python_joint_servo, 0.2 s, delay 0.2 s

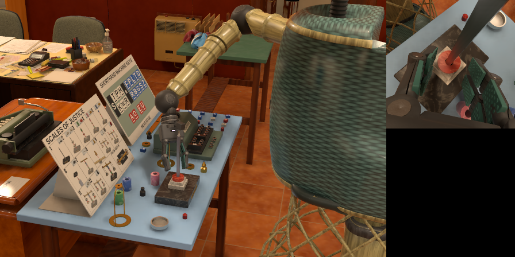R joints 90 42 59 113 -61 -48 -82, 537 -51 104, -39 45 -80, 76 65 0, 51. Torso joints 794. Base. Camera -141 1404 997, 35 -83 -42, -92 -40 3
arm.servo_j([1.579, 0.736, 1.024, 1.972, -1.061, -0.833, -1.427])
arm.gripper.move(0.051)
torso.move(0.794)
base.move(0.000, 0.000, 0.000)

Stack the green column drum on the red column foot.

arm.servo_j([1.563, 0.690, 1.072, 1.863, -1.012, -0.825, -1.381])
torso.move(0.796)
base.move(0.000, 0.000, 0.001)
